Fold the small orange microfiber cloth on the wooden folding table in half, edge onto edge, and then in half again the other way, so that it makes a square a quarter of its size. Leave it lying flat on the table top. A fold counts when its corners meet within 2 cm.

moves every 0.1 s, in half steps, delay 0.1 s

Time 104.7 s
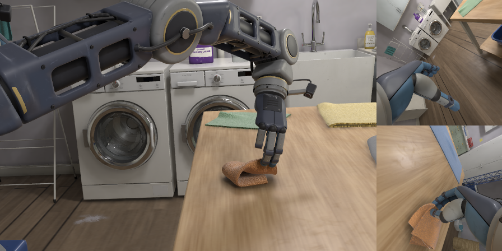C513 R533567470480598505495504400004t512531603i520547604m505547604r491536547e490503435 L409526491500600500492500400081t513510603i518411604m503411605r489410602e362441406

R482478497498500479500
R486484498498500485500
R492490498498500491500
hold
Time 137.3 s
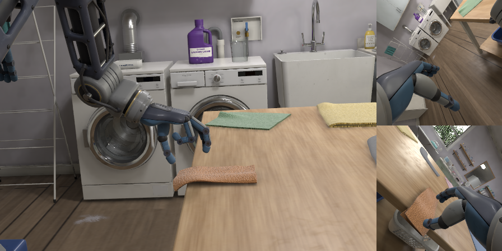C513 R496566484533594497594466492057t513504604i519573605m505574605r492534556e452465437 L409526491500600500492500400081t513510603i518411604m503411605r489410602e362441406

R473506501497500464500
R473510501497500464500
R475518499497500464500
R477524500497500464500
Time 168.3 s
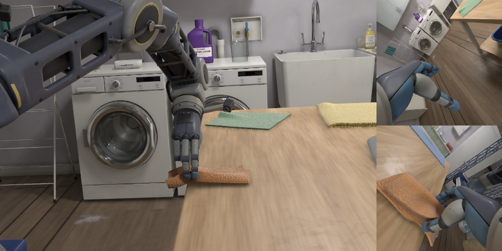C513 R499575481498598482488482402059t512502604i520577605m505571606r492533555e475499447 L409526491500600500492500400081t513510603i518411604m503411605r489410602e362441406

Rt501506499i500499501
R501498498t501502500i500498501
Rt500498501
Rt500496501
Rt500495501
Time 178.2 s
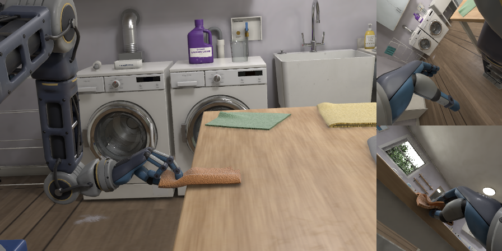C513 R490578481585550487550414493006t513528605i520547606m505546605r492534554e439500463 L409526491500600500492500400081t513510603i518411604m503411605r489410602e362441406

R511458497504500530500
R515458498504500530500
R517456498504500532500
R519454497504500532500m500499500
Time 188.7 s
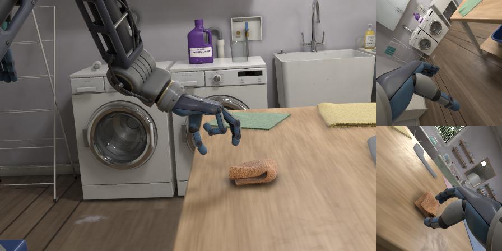C513 R512561483526596497596473488050t513508605i520570606m505570605r492534555e453464434 L409526491500600500492500400081t513510603i518411604m503411605r489410602e362441406

R499486510502500509500
R499492504501500504500
hold
hold
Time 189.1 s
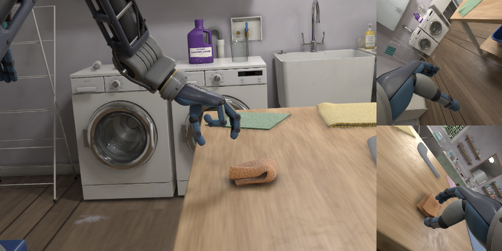C513 R511559486520598497597480488050t513508605i520570606m505570605r492534555e455463432 L409526491500600500492500400081t513510603i518411604m503411605r489410602e362441406

hold
R495500509499512498500
R492500521496526493500
R489502526496532491500
R489504524496532491500
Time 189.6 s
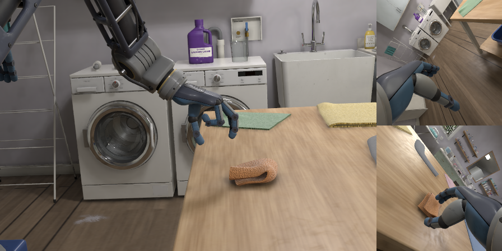C513 R511559488522597494595477480050t513508605i520570606m505570605r492534555e455466436 L409526491500600500492500400081t513510603i518411604m503411605r489410602e362441406

R489504524494530492500
R489506524494530492500
R491506525496530491500
R492508523496530491500
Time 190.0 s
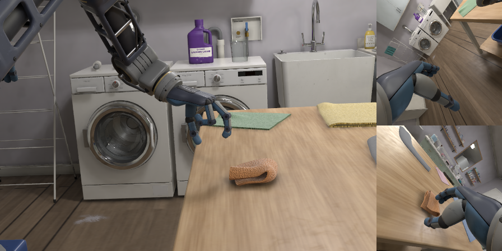C513 R509561493525596485587471460050t513508605i520570606m505570605r492534555e454476446 L409526491500600500492500400081t513510603i518411604m503411605r489410602e362441406

R492510521494532490500
R494512521494532490500
R492514521494532492500
R492518521496534493500
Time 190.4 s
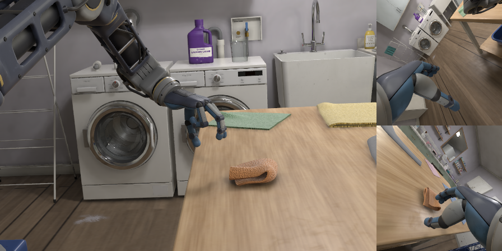C513 R507563498527593475573463442050t513508605i520570606m505570605r492534555e453490455 L409526491500600500492500400081t513510603i518411604m503411605r489410602e362441406

R495520517496532491500
R496518515496526493500
R495512509497516495500
R497506503499510498500
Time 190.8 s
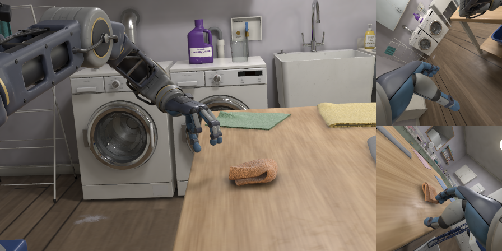C513 R506567502525591466556458429050t513508605i520570606m505570605r492534555e453509462 L409526491500600500492500400081t513510603i518411604m503411605r489410602e362441406

hold
hold
hold
R507484489503488503500t500494500i500506500m500506500
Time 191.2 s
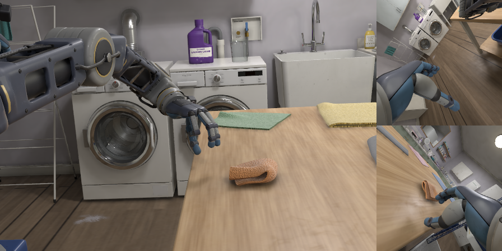C513 R506568503525590464552456427050t513508605i520570606m505570605r492534555e453515463 L409526491500600500492500400081t513510603i518411604m503411605r489410602e362441406

R514472479508474510500t500483499i500517499m500518500
R518464472509468513500t500483499m500518500
R519470470508466515500t500488498
R522476471508466515500i500505499
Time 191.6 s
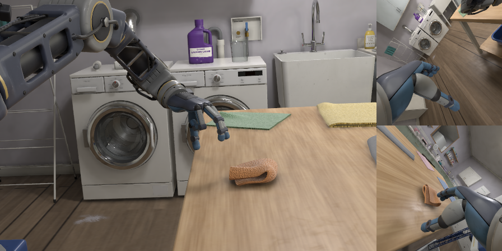C513 R508564500524593471565462434078t512494604i520584605m505585606r492534555e455497458 L409526491500600500492500400081t513510603i518411604m503411605r489410602e362441406

R524482471510466515500
R525490469509470513500
R527494468508472510500
R531498471508474510500
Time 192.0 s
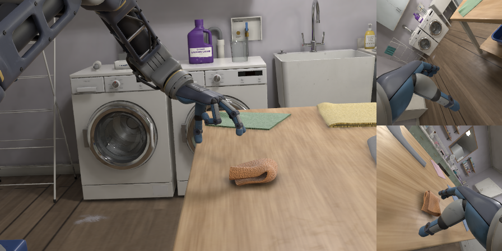C513 R513561494520596483582474450081t513490603i520589604m505589605r492534555e458480447 L409526491500600500492500400081t513510603i518411604m503411605r489410602e362441406

R533500470508476510500
R534502468507476512500
R536504468507474512500
R538510469508474510500
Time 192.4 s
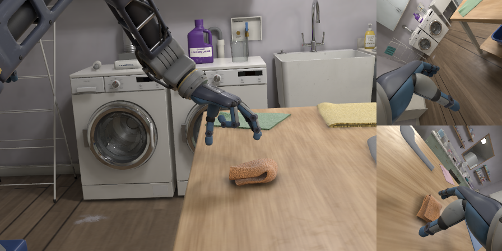C513 R520561488515599491592483465081t512490603i520589604m505589605r492534555e462472438 L409526491500600500492500400081t513510603i518411604m503411605r489410602e362441406

R538514469508476510500
R527508478504484507500
R511502491501492502500
hold
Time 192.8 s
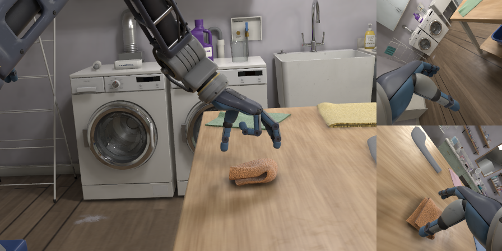C513 R527564483509600498598491481081t512490603i520589604m505589605r492534555e467468430 L409526491500600500492500400081t513510603i518411604m503411605r489410602e362441406

hold
hold
Rt501503501i498503498m498505499
Rt500494498i499510495m498514496
Rt499491496i499512494
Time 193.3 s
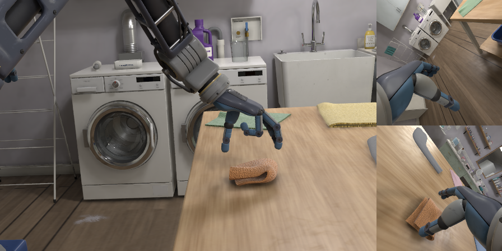C513 R527564482509600498598491482081t513490603i520590604m505590605r492534555e467468430 L409526491500600500492500400081t513510603i518411604m503411605r489410602e362441406

Ri500512494m499510497
Rt499496498m500506498
Rm500505499
hold
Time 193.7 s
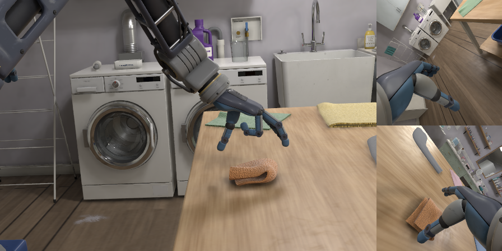C513 R527564483509600498598491482081t512481599i519604597m503605601r492534555e467468430 L409526491500600500492500400081t513510603i518411604m503411605r489410602e362441406

hold
hold
R499518498
R499538498
